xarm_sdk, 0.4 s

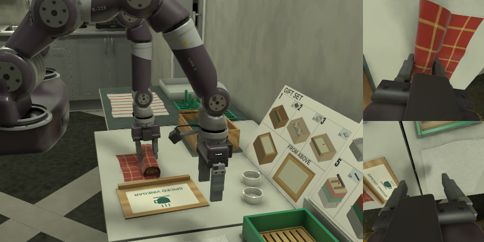R 482 -257 1009, 0 0 -100, 0 -100 0, 85. L 400 190 886, 7 0 -100, -100 0 -7, 46. Base. Camera 205 -1046 1486, 23 91 -35, 97 -24 2
right.set_servo_cartesian([481.7, -257.4, 1009.4, -179.9, 0.0, -0.1])
right.set_gripper_position(765)
left.set_servo_cartesian([400.4, 190.5, 886.4, -175.8, 0.0, -90.0])
left.set_gripper_position(415)
base.move(0.0, 0.0, 0.0)

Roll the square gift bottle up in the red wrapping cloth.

right.set_servo_cartesian([480.9, -257.4, 1009.8, -179.9, 0.0, -0.1])
left.set_servo_cartesian([398.6, 192.5, 889.9, -151.0, 0.2, -89.9])
left.set_gripper_position(324)
